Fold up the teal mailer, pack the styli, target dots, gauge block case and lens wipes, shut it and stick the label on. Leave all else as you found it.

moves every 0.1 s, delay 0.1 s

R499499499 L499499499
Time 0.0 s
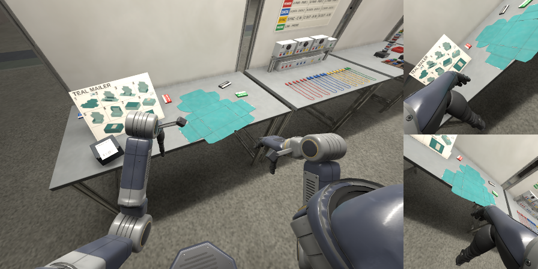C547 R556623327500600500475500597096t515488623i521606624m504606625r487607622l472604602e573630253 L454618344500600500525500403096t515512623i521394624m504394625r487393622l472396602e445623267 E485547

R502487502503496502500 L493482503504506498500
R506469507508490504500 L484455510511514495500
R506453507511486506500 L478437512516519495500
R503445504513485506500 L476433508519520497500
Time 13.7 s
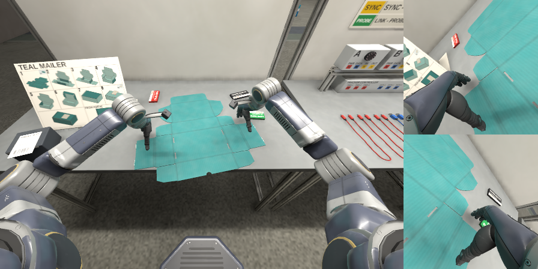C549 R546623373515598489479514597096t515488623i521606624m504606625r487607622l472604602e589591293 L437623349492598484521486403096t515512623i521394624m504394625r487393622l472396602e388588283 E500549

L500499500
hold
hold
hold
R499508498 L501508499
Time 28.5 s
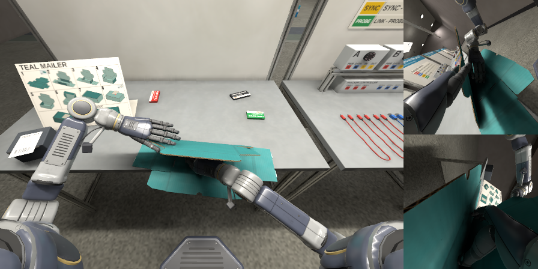C549 R497633329496555584400495499096t513490622i521606624m504607625r487607622l472604602e588624249 L452612334534591524407528524030t557396574i527356595m504347602r482356597l460378587e388604268 E500549

Ri502490503 Lt499500500i501503504
hold
Ri503491502
Ri503491502 Lt499500500i501502502
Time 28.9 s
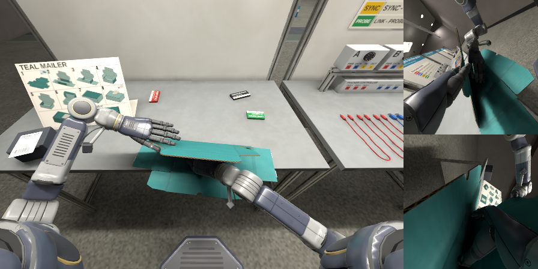C549 R496632329496555583400495499096t513490622i521604625m504607625r487607622l472604602e588623249 L452612334534591524407528524030t556396574i527357597m504347602r482356597l460378587e388604268 E500549

Lt498499500
Ri503491502
Ri503490503
Ri503489503 Lt499500500i501502502
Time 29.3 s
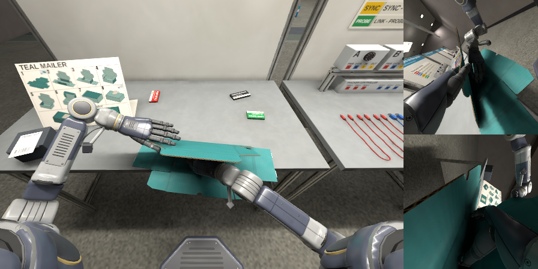C549 R496632329496555584400494499096t513490622i521603625m504607625r487607622l472604602e588624249 L452612334533591524407528524029t555396574i527357597m504347602r482356597l460378587e388604267 E500549

hold
Ri503489502 Lt501500500
Lt499499500
Lt499500500i501501501
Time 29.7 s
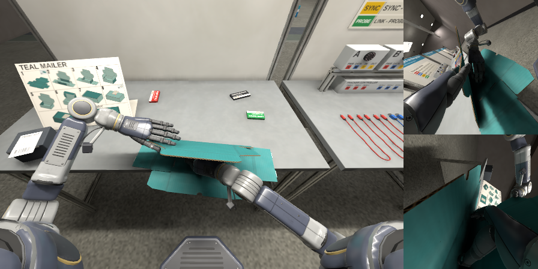C549 R496632329496555584400494499096t513490622i520600626m504607625r487607622l472604602e588624249 L452612334533591524407528524029t556396574i526357598m504347602r482356597l460378586e388604267 E500549

Rt506502501 Lt499500500l500499498
Li502501501l500498497
hold
R503506501t507502501 Lt499499500
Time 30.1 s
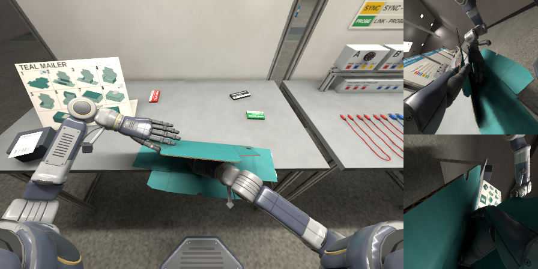C549 R496632329496555584400494499096t513490622i520600626m504607625r487607622l472604602e588624249 L452612334533591524407528524029t555396574i526357597m504347602r482356597l460378587e388604267 E500549

L501498503501501500500
L505493520504505496500t499500500i502501501e503492517
L509487538508508492500t499500500e508486532
L510483547507507493500e512481539
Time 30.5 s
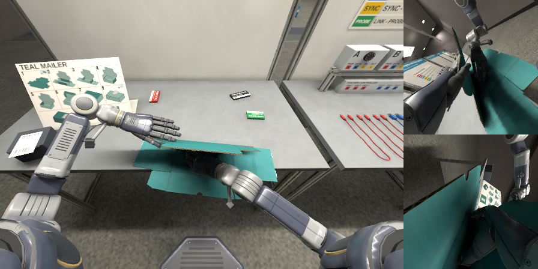C549 R496632329496555584400494499096t513490622i520599626m504607625r487607622l472604602e588624249 L453609340539589526410531530029t555396574i527357597m504347602r482356597l461378587e389603271 E500549

L509483548505504496500e514476540
Ri504492502 L506486546503502498500t499499500e515474537
L502490542e516474533
L494494535t499500500
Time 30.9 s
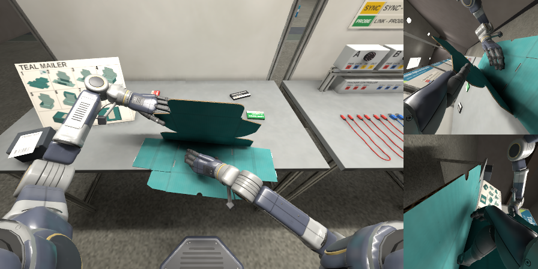C549 R496632329496555584400494499096t513490622i521600626m504607625r487607622l472604602e588623249 L456603361546584528414535537029t557396574i527357598m504347602r482356597l461378587e395593288 E500549

L485497528501499500500t498500501i501500500
L472500522501498500500t496499501i501499499
L465502519500497500500t497499501
L464504519497494501500i499499499
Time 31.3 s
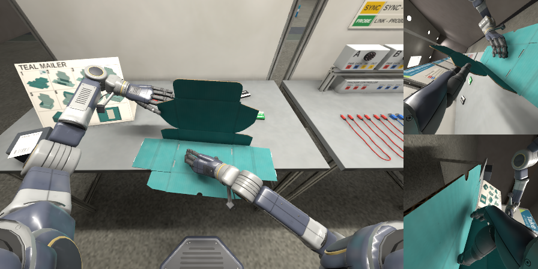C549 R496632329496555584400494499096t513491622i521600626m504607625r487607622l472604602e588624248 L448602373545584529413534535029t556396574i528357597m504347602r482356597l460378587e400584297 E500549

R503505501496501498500 L464506517494490501500t499500500
R506501504485503498500e498497523 L464507507489485502500t501500500
R508496506474506499500t506501500e500488546 L465508497484481504500
R509491505470506499500e500482554 L471509484484482504500t501500500
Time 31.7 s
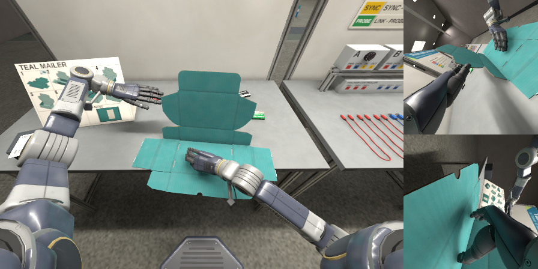C549 R497632329498566575400494502095t514493623i522598626m504607625r487607622l472604602e587623253 L432605378538589525408536514029t555396575i527357597m504347602r482356597l460378586e401577299 E500549

R509487504471506500500i502494501e495483548 L481509471486484504500l499498498e468520465
R509483503473506502500t500498500i501497500e493485537 L487508461488485503500e468523457
R512478500474506510500t497496501i498510498e499489519 L487508455488484503500t501500500e472523454
R517475499475508518500t496497500i497513497 L488508457488484503500e479519457
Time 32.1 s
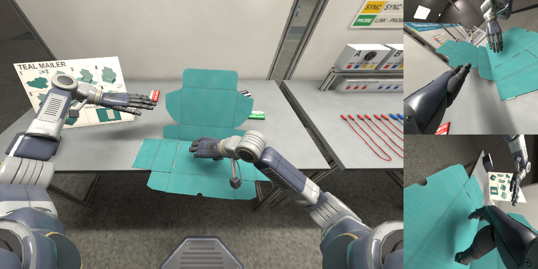C549 R501627330500591541401495513094t519491623i524592627m504607625r487607622l472604602e586616272 L422610364528595514406530484030t556396575i527357597m504347602r482356597l460376585e388585285 E500549

R522473499475510521500t497498500i497511497 L494505473492491502500t499500500
R521475499478508519500 Lt497499500
R513486500487505511500
R504496500 L501499500500500500500t499499500
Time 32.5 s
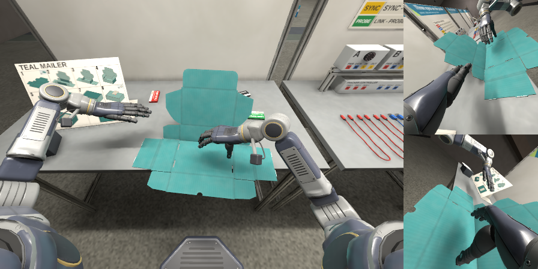C549 R508617329476597510408474530096t515487623i521605624m504607625r487607622l472604602e588615271 L419612355524597508408526470029t555396575i527357597m504347602r482356597l460376584e382590273 E500549

Lt501500500
L500499498
Lt501500500
Lt502501500
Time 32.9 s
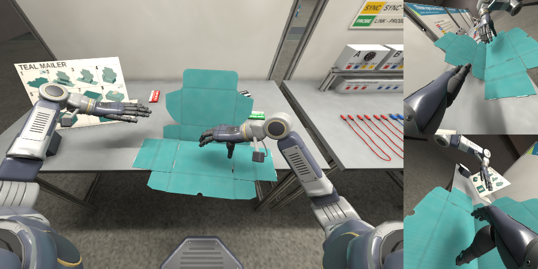C549 R509616328476597509409474531096t515487623i521605624m504607625r487607622l472604602e589615270 L419612355525597508408526470029t555396574i527357597m504347602r482356597l460376584e383590273 E500549

R501501499 Lt499500500
R501501499 L501499499
Lt499500500
hold
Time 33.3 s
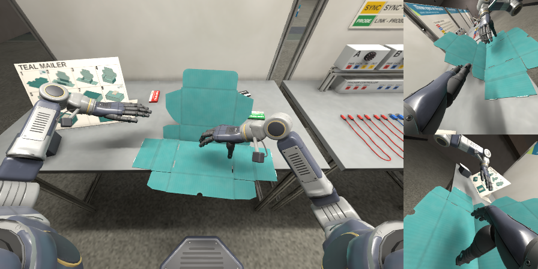C549 R509617328476597509409474531096t515487623i521605624m504607625r487607622l472604602e589615270 L419612355525597508408526470029t555396574i527357597m504347602r482356597l460376584e383590273 E500549

hold
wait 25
Lt510507504i499505505m500502502
Lt523532520i497515515m500513511r501505506l501502502
Lt514562538i496523520m500526518r503514513l504506508
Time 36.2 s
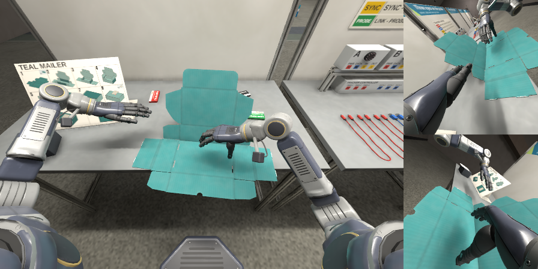C549 R509617328476597509409474531096t515487623i521605624m504607625r487607622l472604602e589615270 L419612355525597508408526470031t562401577i526360600m504348604r482356598l460376584e383590273 E500549

Lt480584544i496530520m500531517r504522517l507510511
Lt442584529m500527511r504525515l510515514
Lt448555511i498514507m500518506r502517509l507510509
Lt472526499i499505502m500512502r501514506
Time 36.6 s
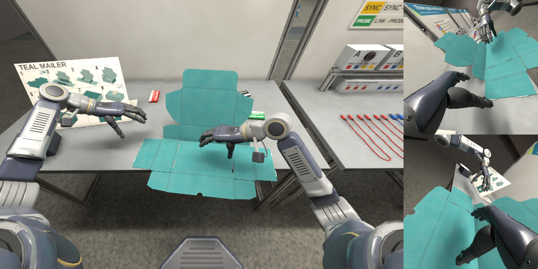C549 R509617328476597509409474531096t515487623i521605624m504607625r487607622l472604602e589615270 L419612355525597508408526470093t536495626i522391623m504385624r487382617l469390598e383590273 E500549

Lt493511498r501509503l502504503
Lt494504499
R499500499500499500500 L502500499500499501500
R487503501499497498500 L509504500498491508500
